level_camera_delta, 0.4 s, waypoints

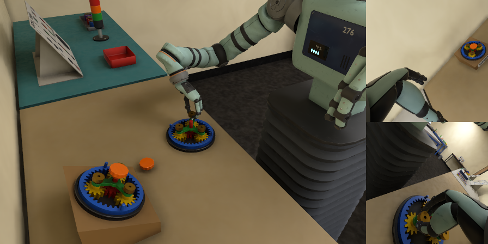R 31 555 802, 0 100 1, 66 1 -75, 19, tips 13 24 104, 18 56 105, 3 57 104. L 213 181 278, 0 100 0, 90 0 44, 81, tips 13 10 103, 18 -89 104, 3 -90 105. Base. Camera 620, 0 60 80, 100 0 0

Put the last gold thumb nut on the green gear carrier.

R499510500499500499485t499508498i500494498m500497499 L500500500500500500500 B500500500
